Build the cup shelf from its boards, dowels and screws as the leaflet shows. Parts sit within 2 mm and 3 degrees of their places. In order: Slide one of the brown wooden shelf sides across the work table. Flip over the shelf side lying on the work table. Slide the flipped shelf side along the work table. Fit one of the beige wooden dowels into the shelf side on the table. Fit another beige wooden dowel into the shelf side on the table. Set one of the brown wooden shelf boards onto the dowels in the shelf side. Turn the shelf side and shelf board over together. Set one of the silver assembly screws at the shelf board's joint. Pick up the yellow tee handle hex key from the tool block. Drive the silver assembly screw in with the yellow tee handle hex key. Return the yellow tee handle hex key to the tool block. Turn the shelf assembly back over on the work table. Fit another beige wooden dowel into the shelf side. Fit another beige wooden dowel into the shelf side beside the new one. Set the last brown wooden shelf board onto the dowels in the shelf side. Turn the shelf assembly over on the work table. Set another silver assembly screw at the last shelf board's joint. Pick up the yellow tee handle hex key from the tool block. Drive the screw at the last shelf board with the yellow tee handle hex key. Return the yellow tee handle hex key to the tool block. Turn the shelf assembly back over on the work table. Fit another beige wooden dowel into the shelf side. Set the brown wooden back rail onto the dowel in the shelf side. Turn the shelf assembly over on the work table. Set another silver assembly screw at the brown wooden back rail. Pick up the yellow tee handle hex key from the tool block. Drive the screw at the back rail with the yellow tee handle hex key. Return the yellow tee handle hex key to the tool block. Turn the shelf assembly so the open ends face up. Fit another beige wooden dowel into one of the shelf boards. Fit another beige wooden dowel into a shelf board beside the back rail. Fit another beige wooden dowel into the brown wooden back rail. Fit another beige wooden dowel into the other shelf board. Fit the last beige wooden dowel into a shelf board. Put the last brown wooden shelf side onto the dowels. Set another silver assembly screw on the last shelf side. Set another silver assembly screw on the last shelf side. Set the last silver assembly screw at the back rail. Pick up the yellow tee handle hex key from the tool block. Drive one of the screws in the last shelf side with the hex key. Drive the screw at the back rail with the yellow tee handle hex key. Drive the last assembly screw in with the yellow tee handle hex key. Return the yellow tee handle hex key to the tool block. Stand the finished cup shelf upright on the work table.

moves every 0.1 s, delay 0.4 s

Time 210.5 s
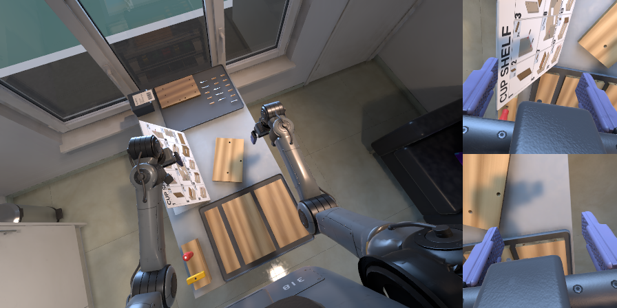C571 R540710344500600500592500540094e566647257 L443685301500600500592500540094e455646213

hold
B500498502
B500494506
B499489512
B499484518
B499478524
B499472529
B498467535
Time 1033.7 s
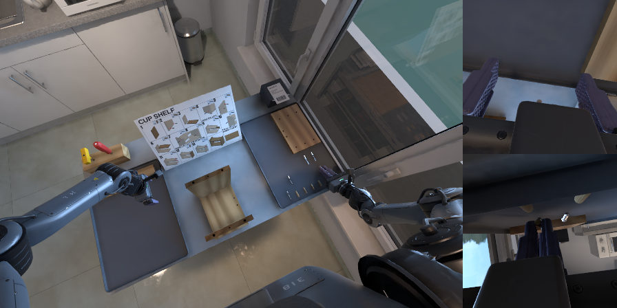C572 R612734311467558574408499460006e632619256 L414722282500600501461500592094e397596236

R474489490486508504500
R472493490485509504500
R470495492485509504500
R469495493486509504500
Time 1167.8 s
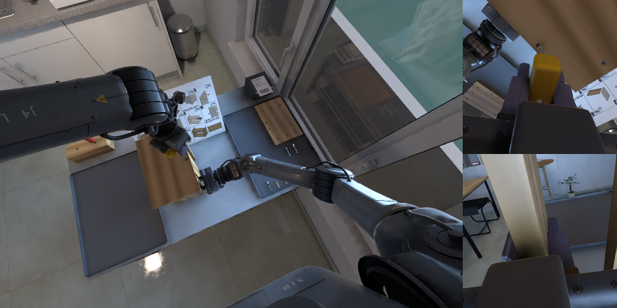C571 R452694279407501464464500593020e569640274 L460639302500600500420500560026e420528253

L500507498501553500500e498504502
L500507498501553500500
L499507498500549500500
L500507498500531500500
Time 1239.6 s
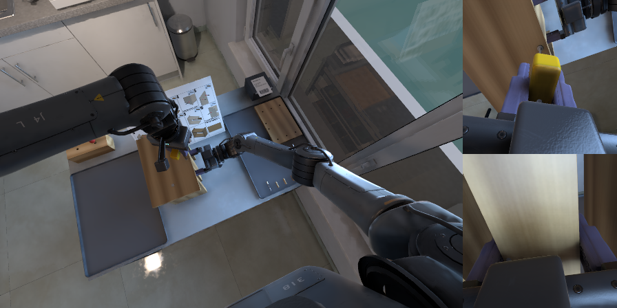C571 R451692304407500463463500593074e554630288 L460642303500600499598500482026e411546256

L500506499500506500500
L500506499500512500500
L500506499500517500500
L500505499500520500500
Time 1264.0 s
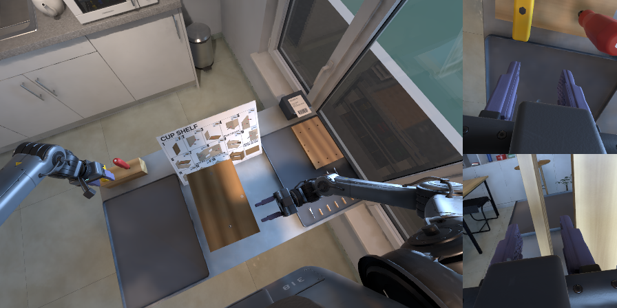C571 R529693257407500464464500593047e630622260 L379696290500600500592500539047e390584230

R488500511 B485493500
R487500511 B485493500
R488500510 B486494500
R488500510 B486494500
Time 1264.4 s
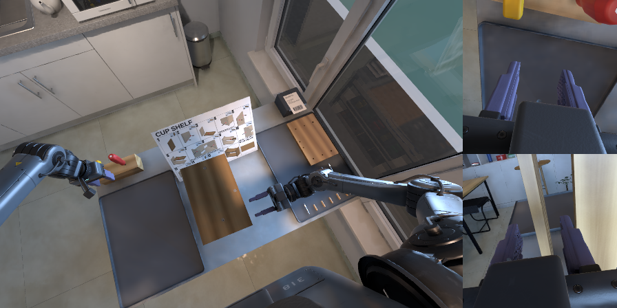C572 R519693261407500464464500593047e622625261 L375696289500600500592500539047e385584229

R488500511 B486494500
R489500510 B487493500
R490500509 B488494500
R490499509 B488494500
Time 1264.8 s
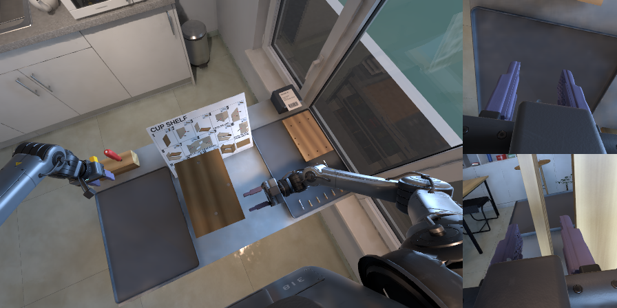C571 R515695273407500464464500593047e620628270 L376698295500600500592500540047e386585236

R490500508 B488495500
R491500507 B489495500
R492500507 B490496499
R492500507 B491496499
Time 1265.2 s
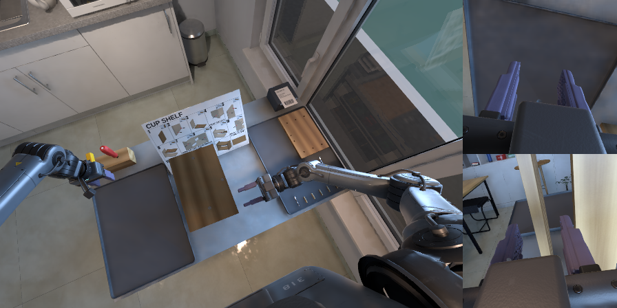C571 R505688271407500463463500593047e611624267 L371691288500600500591500540047e382579228

R493500506 B492496500
R495500505 B494497500
R495500504 B495497500
R495500503 B495498500
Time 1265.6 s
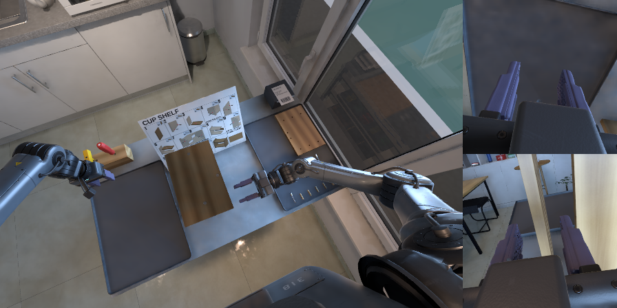C572 R506692273407500464464500593047e613629267 L376695288500600500592500540047e387583228

R497500502 B496498500
R499500501 B497499500
R499500502
hold
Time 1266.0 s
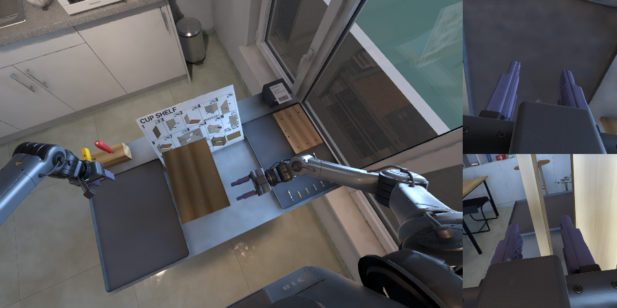C570 R503691283406500465465500594047e611629275 L376694296500600500592500539047e387582236

hold
hold
hold
L502500500502502499500
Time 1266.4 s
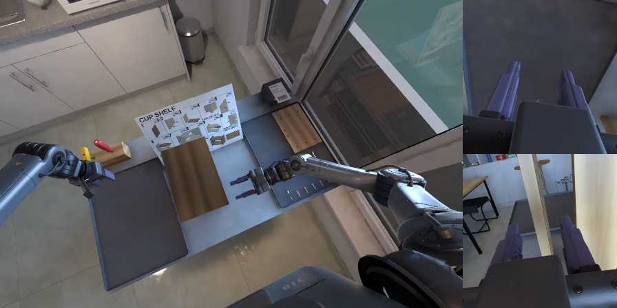C572 R503692278407500464464500593047e611631270 L377695290500600500592500539047e388583230

L504499500505504498500
L506499500507506497500
L509499500510507496500
L512498500512509495500
L512498500513510494500
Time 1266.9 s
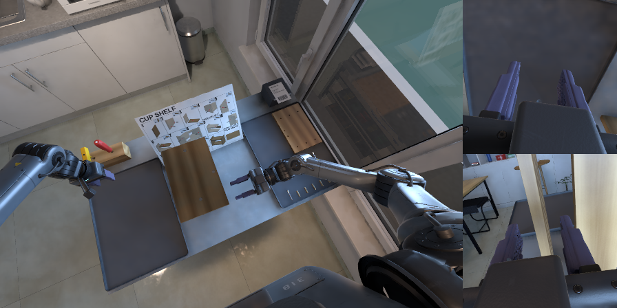C570 R502691284406500465465500594047e610630275 L376694296501600501593499538047e386582235

L512497500513510494500
L513497500513510494500
L512497500513510494500
L512497499512510495500
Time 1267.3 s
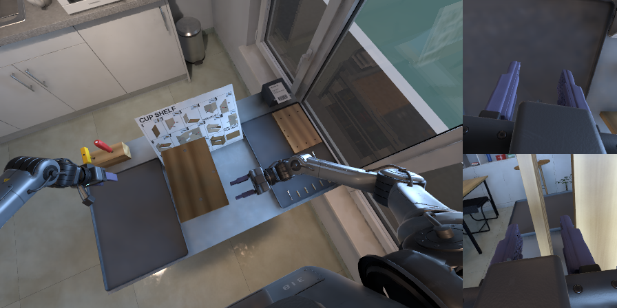C572 R503692278407500464464500593047e611631270 L381695290507599515596489527047e381582219

L512497499513510495500
L513496500513510494500
L513497499513510494500
L513496500513510494500
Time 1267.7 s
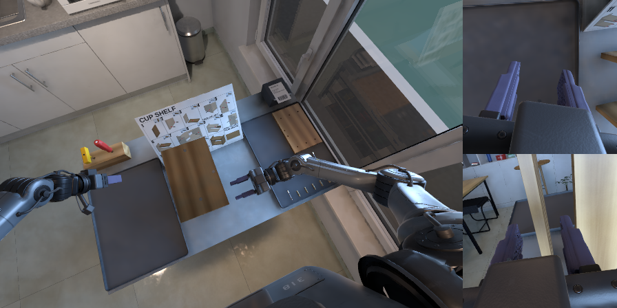C570 R502691284406500465465500594047e610630275 L386692296520593532597477508047e376582215

L514497499513510494500
L514498500513510494500
L514499501513509495500
L515500503513509495500
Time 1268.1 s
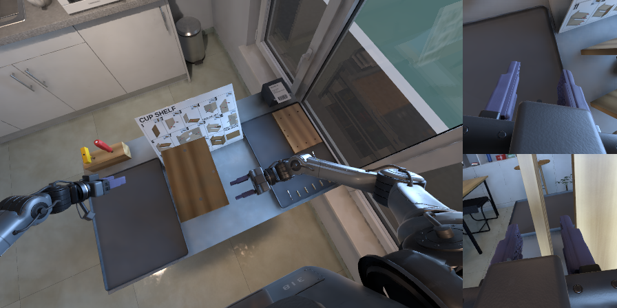C570 R502691284406500465465500594047e610630275 L391691296533583545594469487047e375583207

L517502505512510494500e505512506
L518502506512510494500
L517501506513510494500
L516502503513510495500
